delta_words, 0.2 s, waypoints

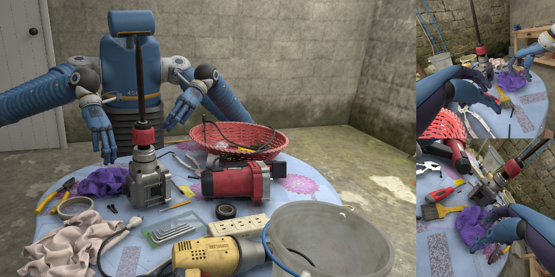R -289 407 825, 4 100 -7, 52 -9 -85, 50, tips 15 9 144, 24 74 142, 7 74 142, -9 31 70. L -116 340 940, -55 80 -23, -11 21 97, 46, tips 15 -11 144, 23 -71 142, 6 -72 142, -9 -31 70. Camera 1203, 2 38 93, 100 -4 0

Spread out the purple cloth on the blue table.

R right 3 down 41 near 1 close 1t500500499m500501500r500500500 L right 0 open 1t500500500i500500500m500499500r500500501
